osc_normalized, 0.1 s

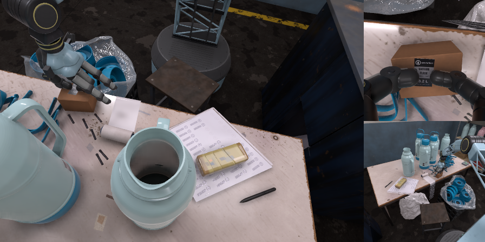R 856 -345 671, 0 0 -100, -4 100 0, 14, tips 0 -20 156, 30 124 157, 0 18 158, -30 123 159. Camera 1232 33 1237, -52 0 -85, -19 97 12

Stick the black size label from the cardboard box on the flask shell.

[0.000, 0.000, 0.000, 0.000, 0.000, 0.000, 0.58, 0.000, 0.000, 0.000, 0.000, 0.000, 0.000, 0.000, 0.000, 0.000, 0.000, 0.000, 0.000]
